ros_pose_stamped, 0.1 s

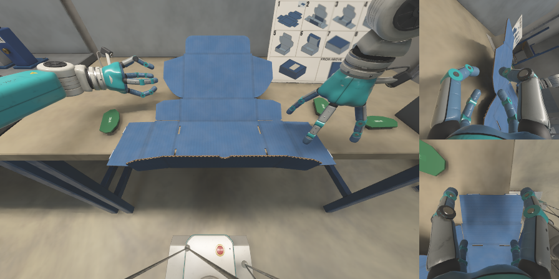R 407 -272 865, 1 -6 -100, -71 70 -5, 126, tips 0 -73 123, 73 0 123, 0 72 123, -72 0 123. L 595 187 885, 45 -87 -21, 28 -8 96, 49, tips 0 31 123, 31 0 123, 0 -31 123, -31 0 123. Base. Head 0 50. Camera 153 0 1104, 64 0 -77, 0 -100 0
right_pose: {position: {x: 0.4074, y: -0.2725, z: 0.8648}, orientation: {x: 0.386, y: -0.922, z: 0.028, w: 0.008}}
right_gripper: {position: 0.1261}
right_thumb: {thumb_x: 0.0000, thumb_y: -0.0730, thumb_z: 0.1233}
right_index: {index_x: 0.0729, index_y: 0.0000, index_z: 0.1231}
right_middle: {middle_x: 0.0000, middle_y: 0.0723, middle_z: 0.1231}
right_ring: {ring_x: -0.0725, ring_y: 0.0000, ring_z: 0.1234}
left_pose: {position: {x: 0.5949, y: 0.1871, z: 0.8854}, orientation: {x: 0.731, y: 0.264, z: 0.084, w: 0.624}}
left_gripper: {position: 0.0494}
left_thumb: {thumb_x: 0.0000, thumb_y: 0.0314, thumb_z: 0.1231}
left_index: {index_x: 0.0315, index_y: 0.0000, index_z: 0.1232}
left_middle: {middle_x: 0.0000, middle_y: -0.0314, middle_z: 0.1235}
left_ring: {ring_x: -0.0313, ring_y: 0.0000, ring_z: 0.1230}
base: {forward: 0.0000, left: 0.0000, turn_left: 0.000}
head: {pan: 0.000, tilt: 0.874}

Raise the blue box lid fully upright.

right_pose: {position: {x: 0.4161, y: -0.2995, z: 0.8439}, orientation: {x: 0.386, y: -0.922, z: 0.033, w: 0.012}}
right_thumb: {thumb_x: 0.0000, thumb_y: -0.0721, thumb_z: 0.1234}
right_index: {index_x: 0.0722, index_y: 0.0000, index_z: 0.1232}
right_middle: {middle_x: 0.0000, middle_y: 0.0724, middle_z: 0.1235}
right_ring: {ring_x: -0.0724, ring_y: 0.0000, ring_z: 0.1235}
left_pose: {position: {x: 0.6002, y: 0.1822, z: 0.8845}, orientation: {x: 0.730, y: 0.267, z: 0.086, w: 0.623}}
left_gripper: {position: 0.0499}
left_thumb: {thumb_x: 0.0000, thumb_y: 0.0316, thumb_z: 0.1231}
left_index: {index_x: 0.0318, index_y: 0.0000, index_z: 0.1233}
left_middle: {middle_x: 0.0000, middle_y: -0.0318, middle_z: 0.1236}
left_ring: {ring_x: -0.0315, ring_y: 0.0000, ring_z: 0.1233}
